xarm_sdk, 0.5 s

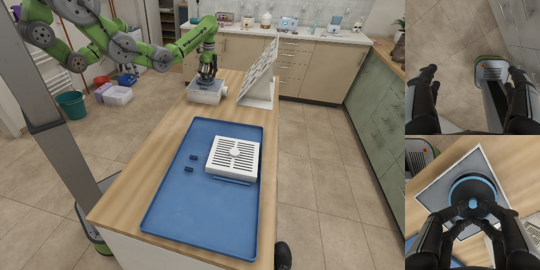R 626 -169 104, 0 0 -100, 100 3 0, 13, tips 19 -13 147, 18 16 147, -18 5 146, -18 -6 146. L 373 268 56, 0 0 -100, 0 -100 0, 126, tips 18 74 147, 18 -74 147, -18 -74 147, -18 74 147. Base. Camera -90 -942 581, 51 58 -64, 76 -65 1
right.set_servo_cartesian([626.4, -169.3, 104.1, 179.9, 0.0, 91.5])
right.set_gripper_position(88)
right.move_thumb(18.7, -13.3, 146.6)
right.move_index(18.4, 15.8, 146.5)
right.move_middle(-18.4, 5.1, 145.9)
right.move_ring(-18.4, -6.4, 145.8)
left.set_servo_cartesian([372.9, 268.0, 56.1, 180.0, 0.1, 0.0])
left.set_gripper_position(850)
left.move_thumb(18.4, 74.0, 146.6)
left.move_index(18.4, -74.1, 146.5)
left.move_middle(-18.4, -74.1, 146.5)
left.move_ring(-18.4, 74.1, 146.5)
base.move(0.0, 0.0, 0.0)

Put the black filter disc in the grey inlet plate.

right.set_servo_cartesian([626.6, -166.0, 92.9, 179.9, 0.0, 91.5])
right.set_gripper_position(0)
right.move_thumb(18.7, -4.4, 143.1)
right.move_index(18.4, 3.1, 142.0)
right.move_middle(-18.4, -4.5, 141.3)
right.move_ring(-18.4, 3.2, 141.3)
left.set_servo_cartesian([372.7, 267.9, 56.2, 180.0, 0.0, 0.0])
base.move(0.0, -0.1, 0.0)
